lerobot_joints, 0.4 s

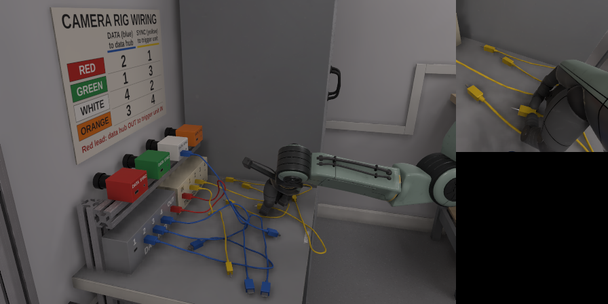R joints -36 17 86 -45 -101 111, 603 183 7, 35 3 -94, 20 -98 4, 0, tips 22 42 128, 25 68 131, 8 53 77, -13 50 70. Torso joints 631. Camera 197 963 512, 53 -77 -36, -83 -56 0
{"j1.pos": -36.1, "j2.pos": 17.4, "j3.pos": 86.2, "j4.pos": -44.6, "j5.pos": -100.7, "j6.pos": 111.4, "grip.pos": 0, "thumb_x.pos": 22.2, "thumb_y.pos": 41.8, "thumb_z.pos": 128.2, "index_x.pos": 25.4, "index_y.pos": 67.6, "index_z.pos": 130.8, "middle_x.pos": 8.2, "middle_y.pos": 52.7, "middle_z.pos": 77.5, "ring_x.pos": -13.2, "ring_y.pos": 49.7, "ring_z.pos": 69.8, "t1.pos": 630.8}

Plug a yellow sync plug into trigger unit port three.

{"j1.pos": -32.5, "j2.pos": 19.8, "j3.pos": 87.4, "j4.pos": -44.7, "j5.pos": -101.1, "j6.pos": 106.7, "grip.pos": 0, "thumb_x.pos": 23.3, "thumb_y.pos": 50.0, "thumb_z.pos": 124.4, "index_x.pos": 26.6, "index_y.pos": 58.4, "index_z.pos": 125.9, "middle_x.pos": 8.2, "middle_y.pos": 53.7, "middle_z.pos": 76.2, "ring_x.pos": -13.8, "ring_y.pos": 51.0, "ring_z.pos": 67.7, "t1.pos": 630.8}
